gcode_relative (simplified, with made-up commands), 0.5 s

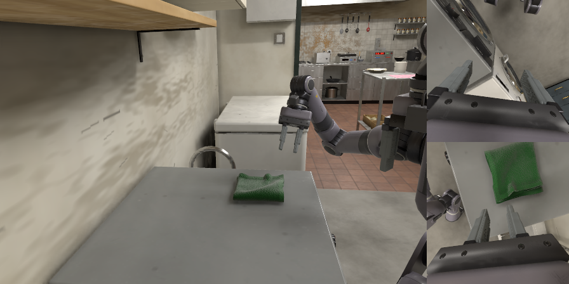R 212 -509 107, 44 16 -89, 62 -77 17, 34. L 398 -69 220, 0 0 -100, 0 100 0, 94. Camera 932 122 434, -54 -79 -31, -82 58 -4

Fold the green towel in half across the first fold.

T1 G91 G1 X-6.0 Y5.4 Z40.1 A1.2 B-3.6 C0.0 S60.4
